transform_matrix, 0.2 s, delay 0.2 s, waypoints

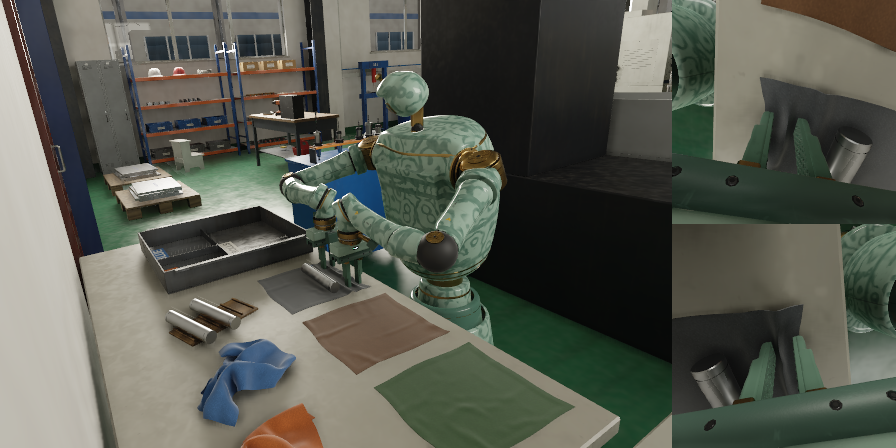R 417 -79 13, 0 0 -100, -100 0 0, 20. L 422 70 13, -1 0 -100, 100 0 -1, 24. Base. Camera 1021 1025 570, -48 -82 -32, -85 52 -7
right matrix: 0.001 -1.000 0.000 0.417 -1.000 -0.001 -0.002 -0.079 0.002 0.000 -1.000 0.013; gripper: 0.020
left matrix: 0.001 1.000 -0.006 0.422 1.000 -0.001 0.000 0.070 0.000 -0.006 -1.000 0.013; gripper: 0.024
base: 0.000 0.000 0.000

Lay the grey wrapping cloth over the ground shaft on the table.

right matrix: 0.000 -1.000 -0.004 0.418 -1.000 0.000 -0.002 -0.079 0.002 0.004 -1.000 0.011; gripper: 0.012
left matrix: 0.002 1.000 0.003 0.424 1.000 -0.002 -0.002 0.070 -0.002 0.003 -1.000 0.011; gripper: 0.011
